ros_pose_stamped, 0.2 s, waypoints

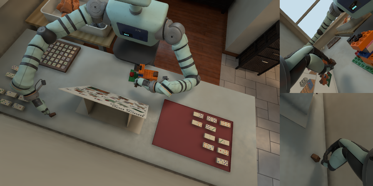R 720 -319 800, 15 -7 -99, 58 81 3, 0, tips 15 34 90, 16 41 91, 6 38 53. L 422 119 868, -10 -42 -90, 1 91 -42, 4, tips 15 -27 104, 15 -50 105, 6 -38 53. Base. Camera 777 199 1597, -39 -6 -92, -30 95 6
right_pose: {position: {x: 0.7202, y: -0.3193, z: 0.8001}, orientation: {x: 0.305, y: 0.949, z: -0.009, w: 0.081}}
right_gripper: {position: 0.0000}
right_thumb: {thumb_x: 0.0148, thumb_y: 0.0336, thumb_z: 0.0899}
right_index: {index_x: 0.0163, index_y: 0.0414, index_z: 0.0908}
right_middle: {middle_x: 0.0057, middle_y: 0.0383, middle_z: 0.0527}
left_pose: {position: {x: 0.4221, y: 0.1186, z: 0.8685}, orientation: {x: -0.017, y: -0.976, z: 0.214, w: 0.047}}
left_gripper: {position: 0.0040}
left_thumb: {thumb_x: 0.0150, thumb_y: -0.0274, thumb_z: 0.1042}
left_index: {index_x: 0.0150, index_y: -0.0499, index_z: 0.1052}
left_middle: {middle_x: 0.0056, middle_y: -0.0380, middle_z: 0.0529}
base: {forward: 0.0000, left: 0.0000, turn_left: 0.000}

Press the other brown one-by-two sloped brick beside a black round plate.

right_pose: {position: {x: 0.7331, y: -0.3159, z: 0.7993}, orientation: {x: 0.308, y: 0.947, z: -0.013, w: 0.090}}
right_thumb: {thumb_x: 0.0158, thumb_y: 0.0405, thumb_z: 0.0866}
right_index: {index_x: 0.0182, index_y: 0.0350, index_z: 0.0870}
right_middle: {middle_x: 0.0057, middle_y: 0.0379, middle_z: 0.0529}
left_pose: {position: {x: 0.4218, y: 0.1189, z: 0.8685}, orientation: {x: -0.017, y: -0.976, z: 0.214, w: 0.047}}
left_gripper: {position: 0.0000}
left_thumb: {thumb_x: 0.0165, thumb_y: -0.0424, thumb_z: 0.0991}
left_index: {index_x: 0.0162, index_y: -0.0345, index_z: 0.0991}
